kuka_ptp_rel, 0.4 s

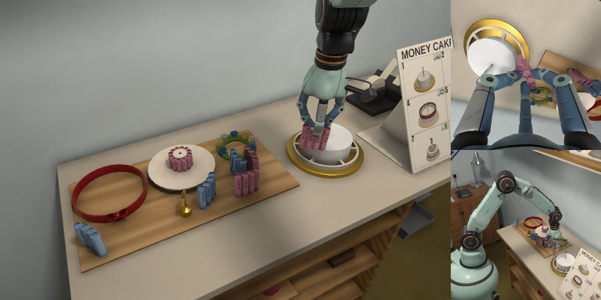R joints 36 26 104 7 43 -106, 383 -287 136, 1 0 -100, 43 90 0, 15, tips 0 -15 146, 15 9 147, -13 6 145. Torso joints 274. Base. Camera 70 250 552, 59 -50 -63, -66 -75 -3

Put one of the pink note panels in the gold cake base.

PTP_REL {A1 4.24, A2 0.44, A3 0.08, A4 0.65, A5 -0.08, A6 -8.22}
GRIP(0.5)
